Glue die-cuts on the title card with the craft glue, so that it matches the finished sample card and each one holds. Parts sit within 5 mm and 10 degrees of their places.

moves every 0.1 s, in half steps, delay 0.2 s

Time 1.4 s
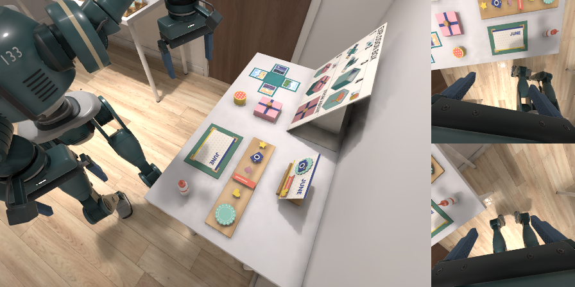C557 R419605290499600500422500437110e348530270 L478584369501600500422501437110e455541440

hold
B503502505
B511507518
B521515534
B531522549
B537527559
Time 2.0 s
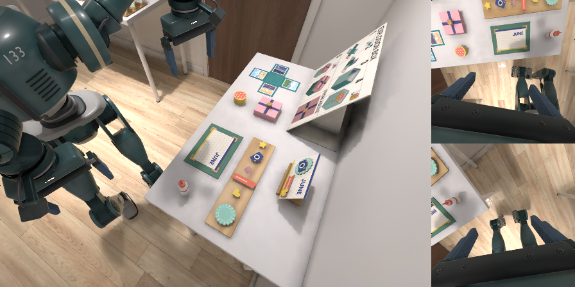C557 R431605293500600500427500432110e359530268 L485584376501600500427501432110e456541444

B540529564
B539529564
B536527559
B531522550
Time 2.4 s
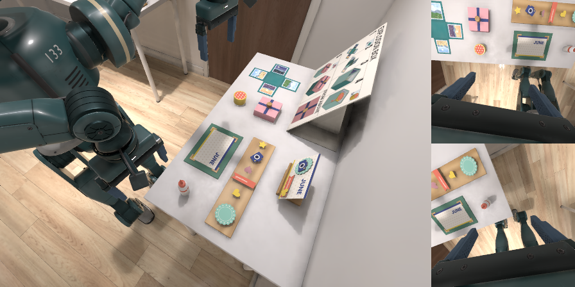C557 R462606303499600500440500420110e399530267 L500584395500600500440501420110e461541459

B523516537
B512509521
hold
hold
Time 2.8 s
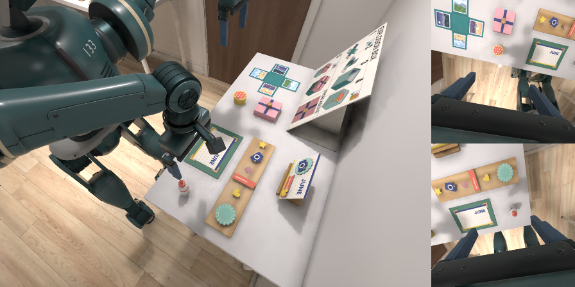C557 R482606314499600500450499414110e423530271 L509584410500600500450500414110e462541468

hold
hold
hold
hold
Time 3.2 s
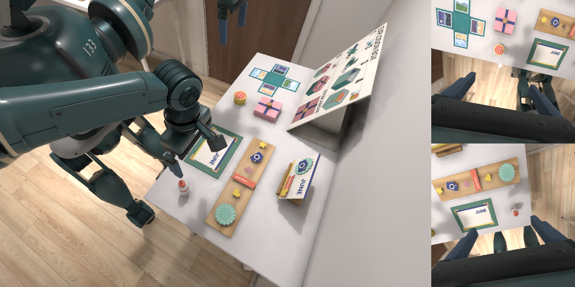C557 R481606314499600500449500414110e422530270 L508584410500600500450501414110e462541468

hold
hold
R497504501504504500470
R494508499507510499500
R490512497512514500500
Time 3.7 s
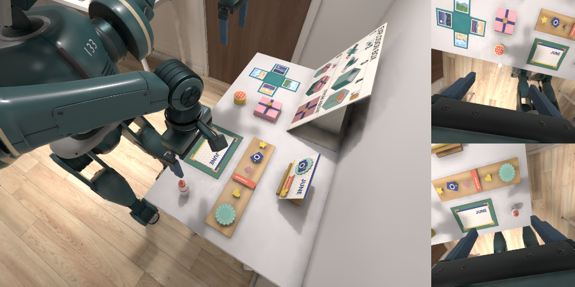C557 R481606314499600502448501414108e422531270 L508584410500600500450501414110e462541468

R488514500514518499500
R487518499517522498500
R485520498522524498500
R483520497524526498500
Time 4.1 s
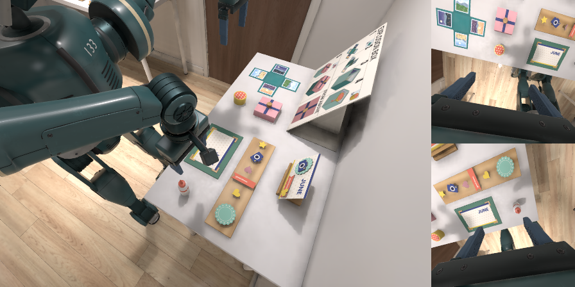C557 R479609314501599512437510423080e419533264 L508584410500600500450501414110e462541468

R483520497524528498500
R483520497523530499500
R484520496523528499500e469514465
R485520494524528498500
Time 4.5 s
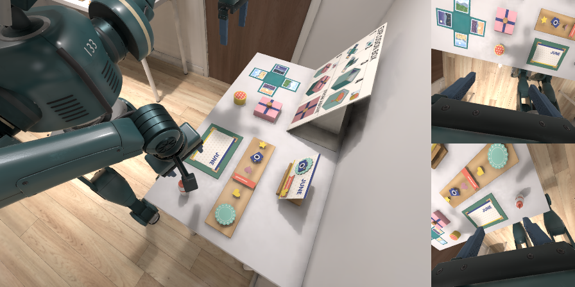C557 R475613313507595529423524441080e413537255 L508584410500600500450501414110e462541468

R485520494524528498500
R484520496524530498500
R486518497524528498500
R484518496523528499500
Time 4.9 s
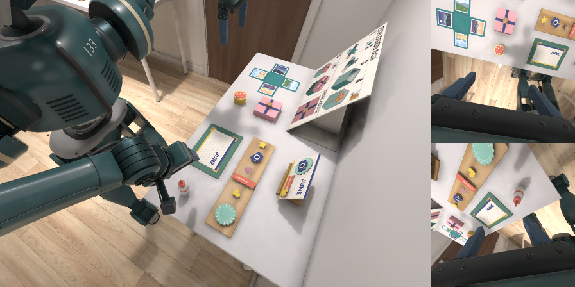C557 R472618312517588544413534466080e405541247 L508584410500600500450501414110e462541468

R485518494522528498500
R485520494523528497500
R487520495524528498500
R487518495524528498500
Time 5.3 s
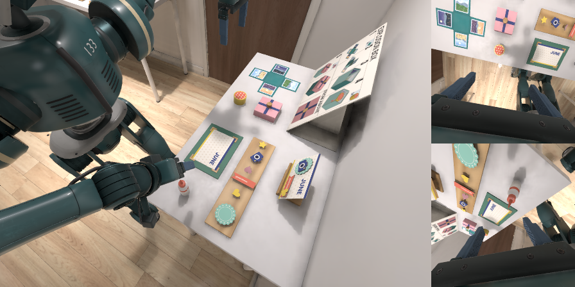C557 R468622311530579554409540492080e397546240 L508584410500600500450501414110e462541468

R488518493524530498500
R486520492523528499500
R485520494523528499500
R486518492524528498500
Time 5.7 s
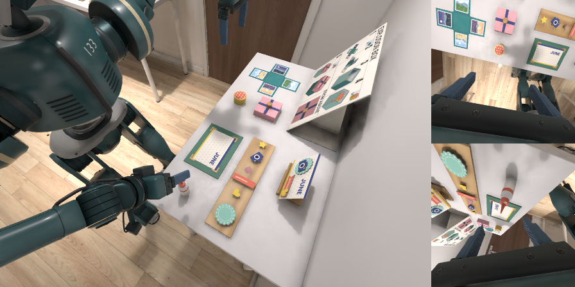C557 R465627309545566560411540523080e390551236 L508584410500600500450501414110e462541468

R487516490523528497500
R487518490522528498500
R486518492523528499500e479528488
R484518491524528498500
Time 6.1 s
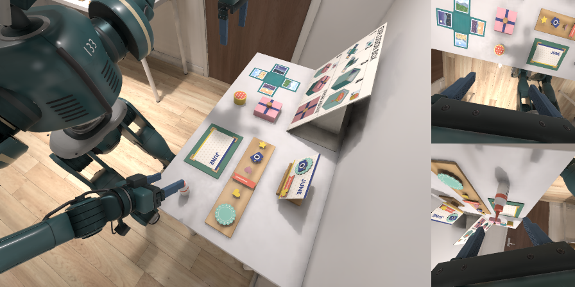C557 R462630307558556559419536546080e386554234 L508584410500600500450501414110e462541468

R484518489524528498500e461554483
R485518489524528498500e454568484
R486518488524530498500e445576488
R485520489524530498500e441578495
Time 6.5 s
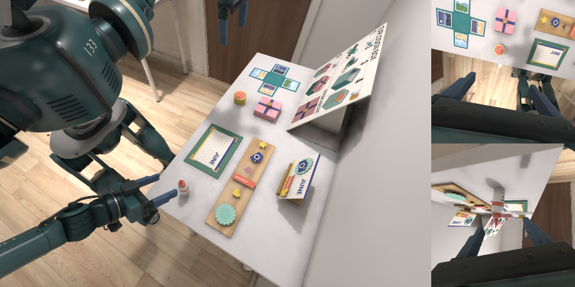C557 R459634305571544555432526568080e378566231 L508584410500600500450501414110e462541468

R485520489523528499500e443576500 Le500500500
R485516489522526498500
R486516488520526497500e458552509
R489518491520522497500
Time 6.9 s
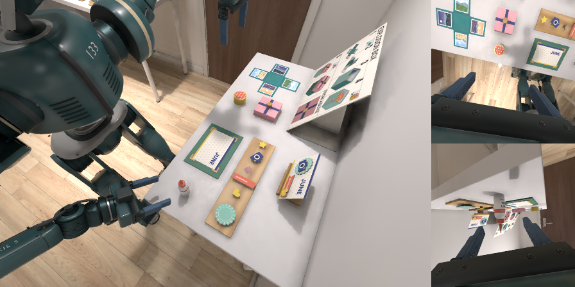C557 R455639302584533543451511587080e366582230 L508584410500600500450501414110e462541468

R489516491517520498500
R490512492513516498500
R493506496510510499500
R497502498504506500500
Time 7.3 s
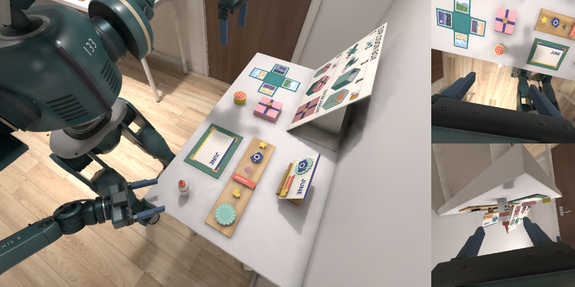C557 R453642300590527535463502593080e361589232 L508584410500600500450501414110e462541468

R498502499502502501500
hold
hold
hold
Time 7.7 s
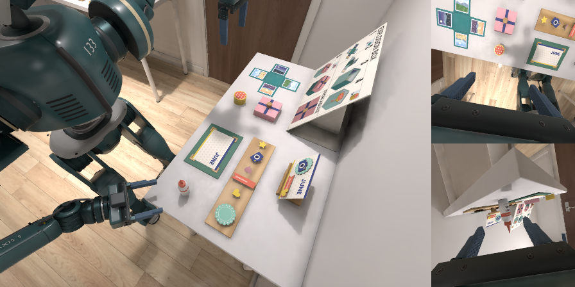C557 R452642300590527533466500594080e361590232 L508584410500600500450501414110e462541468

L502502501
L505504503496496500500
L509508505490494501500
L512514507487492502500
L518520508484488505500
L523524504481486505500
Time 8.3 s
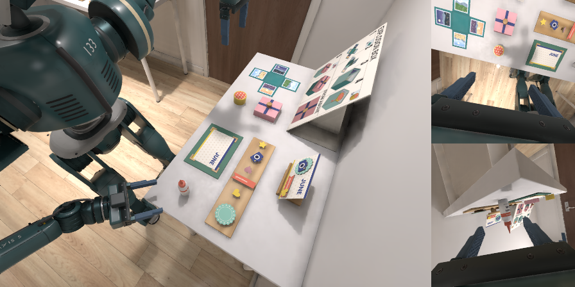C557 R452642300590527533465500594080e361590232 L510585410500600496452496412110e462545470

L527532501478486506500
L529540493475486509500e518572512
L530546483474488510500e528580504
L533552470474490513500e532582495
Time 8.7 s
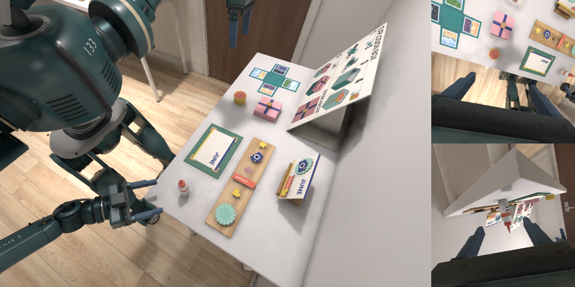C557 R452642300590527533465500594080e361590232 L515592411496598480462480410110e465558473

L534554455474492513500
L532556438476494514500e548582472
Re500500500 L530554421481498514500e556572458
L528550401483504514500e561560445
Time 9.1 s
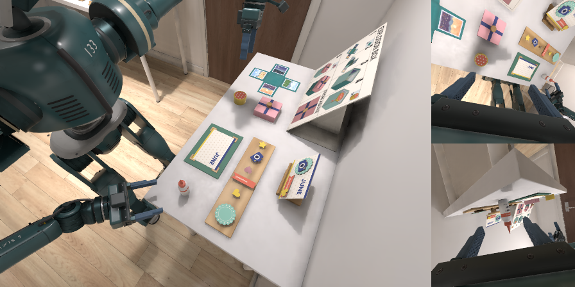C557 R452642300590527533466500594080e361589232 L522603403489591460472458414110e474577470

L526540372484508512500e575556423
R503498499 L517532367491510509500e570536415
L506528370499512506500e566522411
L500516369503516502500e564504403
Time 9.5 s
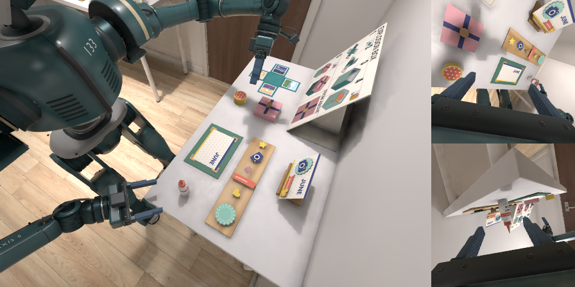C557 R452642300590527533466500594080e361590232 L528613379478584450474446420110e488588454

L495508374510516499500e559488398
L492502388515516494500e549474399
L490496403519514490500e539462401
L490490415524512486500e530450402
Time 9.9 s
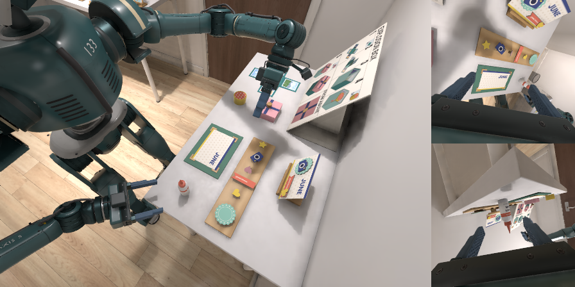C557 R452643300590527533466500594080e361590232 L527617351471586458465449421110e502587431

L496486429528508483500e519444408
Re497502501 L501480441527506481500e513442416
L503478454525504480500e504444427
L505476466523502479500e497448439
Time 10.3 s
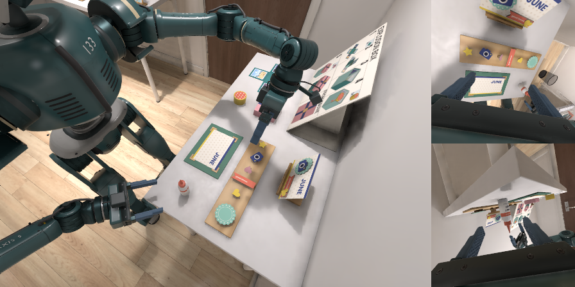C557 R452642300590527533465500594080e361590232 L526614333478595478454470417110e506574411

L507472474521500479500
L507476479517500482500e492460457
L506480485512500486500
L505484491509498489500
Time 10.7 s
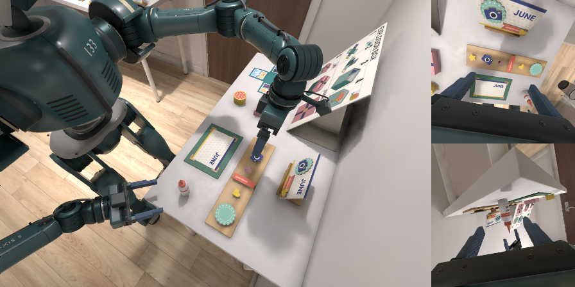C557 R452642300590527533465500594080e360590232 L527609326493600495450492414110e505564398

L505490496e495482488
L502496497502500497500
hold
hold
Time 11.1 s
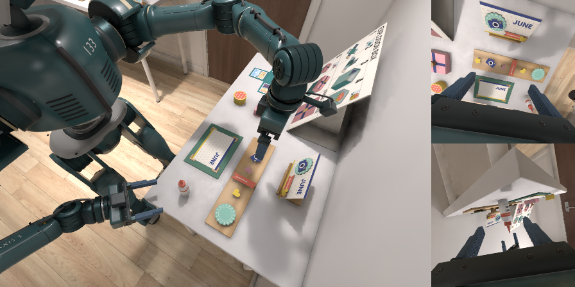C557 R452642300590527533465500594080e360590232 L528606324500600500450500413110e504560395

hold
R505502503500500500480 L492512489500502500472
R512506507 L481524476500504500500
R520508509 L473536467500506500500
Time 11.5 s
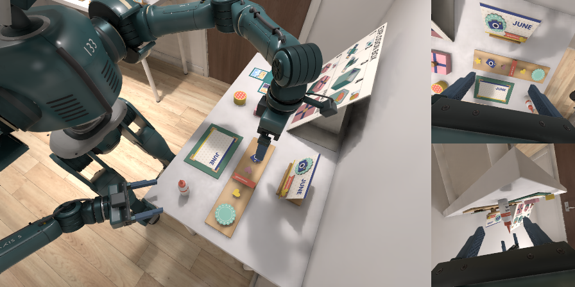C557 R452642300590527533466500594078e361590232 L528606324501600501450501413110e504561394

R524510511 L465544460500506500500
R525510512 L465548455500506500500
R524512514 L465550453499508502500
R523512513 L465546455499508502500
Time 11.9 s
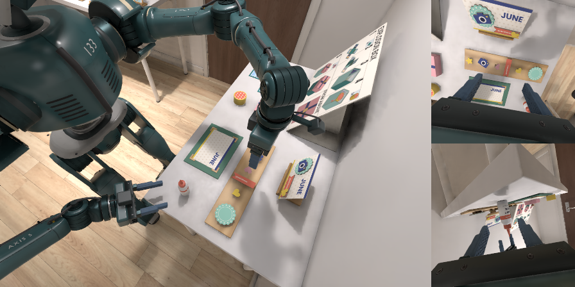C557 R457644302590527533465500594060e368593232 L522615316501600501446501416082e504565388

R525510512 L464546457500508500500
R525510512 L465546455498506499500e487516461
R525510512e538508505 L466544454498506499500
R525508512 L467544456500508500500
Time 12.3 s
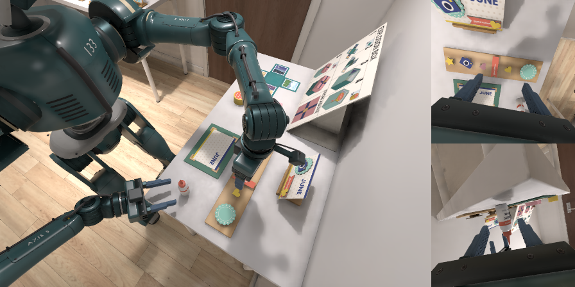C557 R463647305590527533465500594060e376597233 L514625306500600501441501419082e501570379

R525508512 L467548456500508500500
R524514511 L466550458500508500500
R525510509 L466542458500508500500
R520506509 L471534466
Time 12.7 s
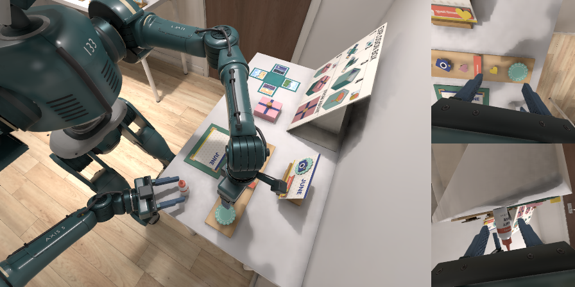C557 R468649308590527533465500594060e383599235 L506636296500600501437501422082e497575369

R515506506 L476528473498504499500
R508504502 L488516484
hold
hold
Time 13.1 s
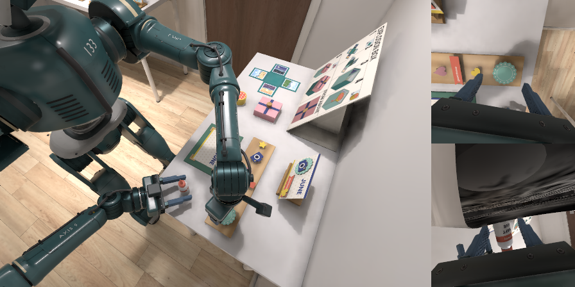C557 R472651309590527533465500594060e387600236 L500643289500600500434501425082e493578363

hold
R500500500500500500497 L500504500500500500497
R500500500500500500496 L501510503500500500496
L501516503500500500509
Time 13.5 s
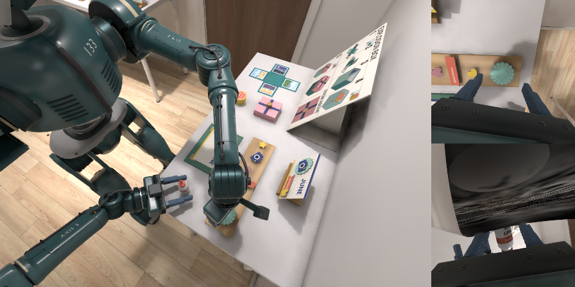C557 R472651309590527533465500594057e387600236 L500643289501600500434501425082e493579363

R500500500500500500497 L501518503
L502520501
R500500500500500500497 L502520501
L500520500500500500497
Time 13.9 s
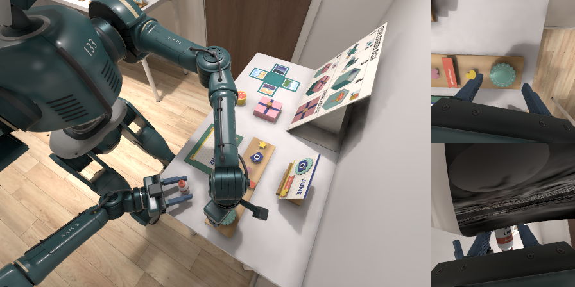C557 R472651309590527533465500594053e387600236 L501647289501600500434501425081e493581364

R500500500500500500497 L500518500
L501518503500500500497
R500500500500500500497 L501518503
L502516501
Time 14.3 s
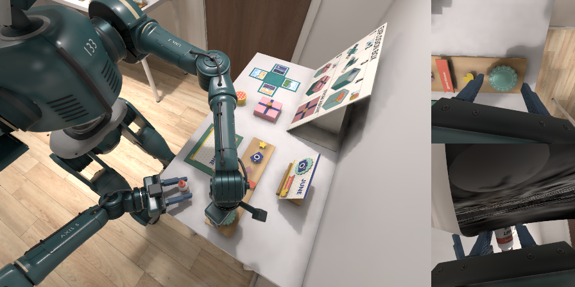C557 R472651309590527533465500594047e387600236 L501652289501600500434501425075e493583364

R500500500500500500497 L500512500
hold
R500500500500500500497
L500500500500500500504
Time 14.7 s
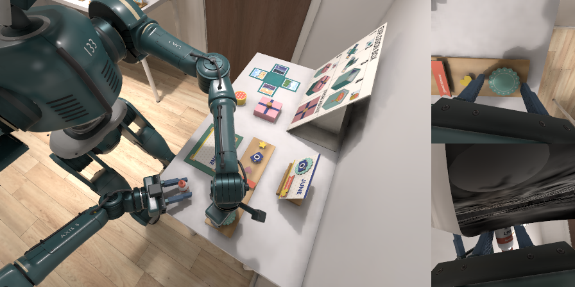C557 R472651309590527533465500594041e387600236 L501654290501600500434501425075e493585363

R500500500500500500497
L500500500500500500497
R500500500500500500497
hold
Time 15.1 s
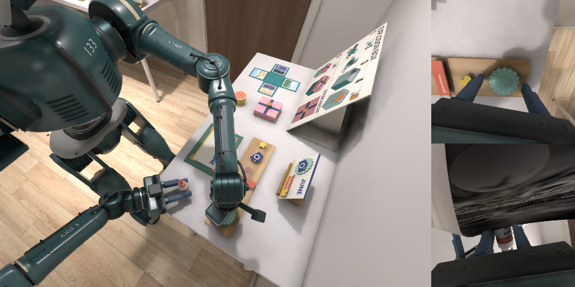C557 R472651309590527533465500594035e387600236 L501654290501600500434501425075e493585363

R500500500500500500497
hold
R500500500500500500497
L501500498500500500497
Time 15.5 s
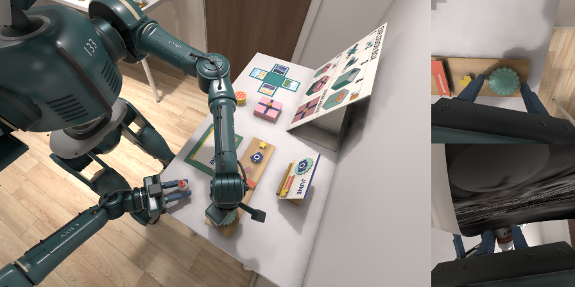C557 R472651309590527533465500594029e387600236 L501654290501600500434501425075e493585363

L501500498500500500496
R500500500500500500496 L499502497
R500500500500500500509 L499502497500500500497
L500500500
L502500501500500500497
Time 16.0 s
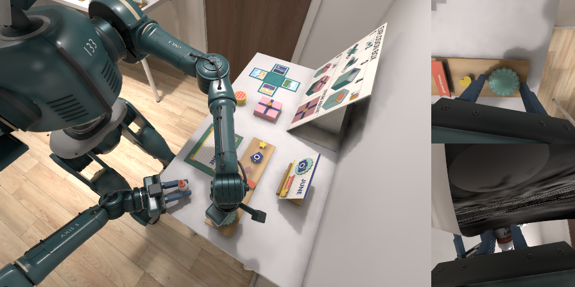C557 R472651309590527533465500594028e387600236 L501654289501600500434501425068e492585363

hold
L500500500500500500497
hold
L500500500500500500497
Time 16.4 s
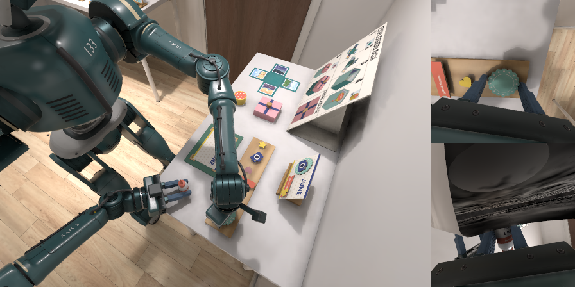C557 R472651309590527533465500594029e387600236 L501654289501600500434501425063e492585363

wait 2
L500482500500500500496
L500464500500500500509
L501460503
L502462508
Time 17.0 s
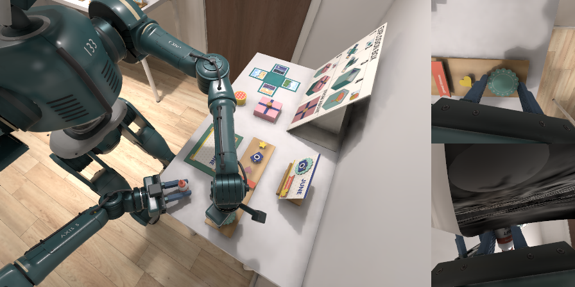C557 R472651309590527533465500594029e387600236 L501652289501600500434501425062e493583363

L507466529
R500498500 L515472552e533476553
R500496500 L520478575
R500492500 L523482591
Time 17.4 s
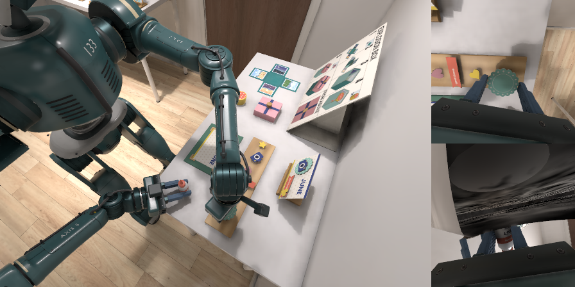C557 R472651309590527533465500594029e387600236 L502644294501600500434501425062e498578370

R500486500 L524484596
R500482500 L523490598e525488594
R500482500502502501500 L521496590
R498484503 L518498583
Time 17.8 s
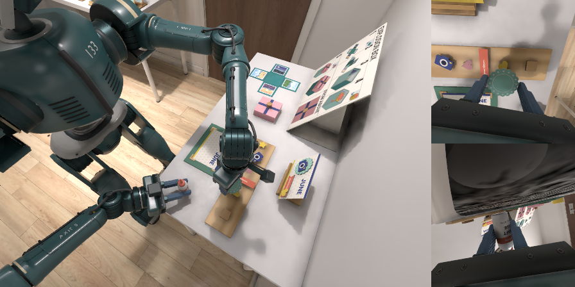C557 R472649309590527533465500594029e387599235 L507640313501600500434500425062e505575391

R500484504503500499500 L517500580
R501484503504500500500 L518498579e501492576
R501488503503500502500 L518498579
R500490504503502502500 L518496579
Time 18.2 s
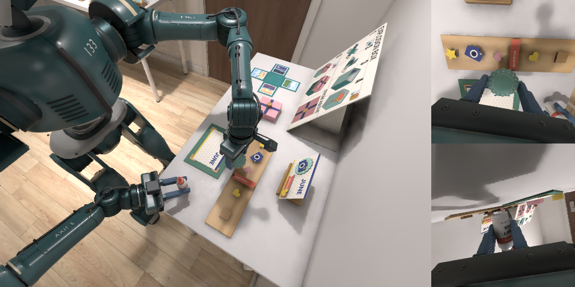C557 R472645310591527533466498594029e387597235 L511639332501600500434500425062e506574409

R501492507507502504500 L514498577
R502492508510502503500 L515496575
R505492512511504504500 L516496578
R506492517515506506500 L518498579
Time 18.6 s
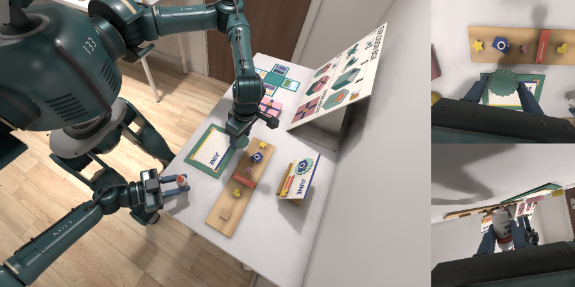C557 R472643311590527533467493594029e387596235 L515639349501600500434500425062e504574426

R509492521518506508500 L518500579
R511492522520506509500 L518500579
R511492525522506510500 L518500579
R514490528524508511500 L516500578
